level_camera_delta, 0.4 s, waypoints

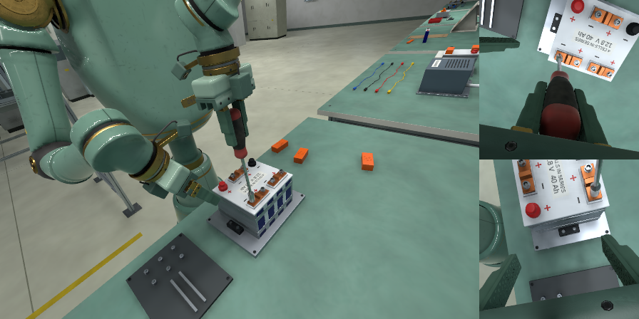R -138 304 346, 34 86 37, 73 0 -68, 94. L -35 198 373, 5 100 -5, 58 1 81, 30. Base. Camera 504, -9 57 82, 99 15 0

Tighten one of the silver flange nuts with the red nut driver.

R500500500 L499500499505603494490
